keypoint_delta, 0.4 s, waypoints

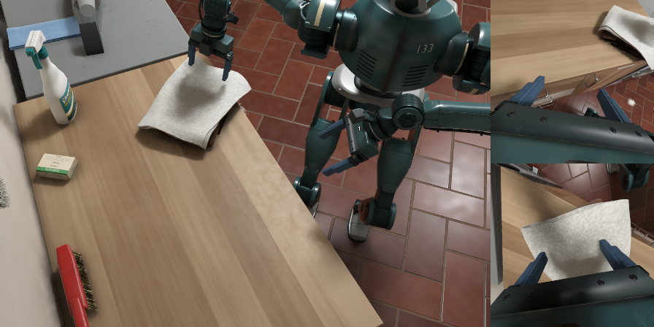R -91 849 978, -15 99 -3, 90 12 -43, 100. L 210 815 644, -71 71 2, 2 0 100, 101. Camera 940, 2 80 60, 100 -2 0

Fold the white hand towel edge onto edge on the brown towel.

R411498561508506496509496495 L500500500
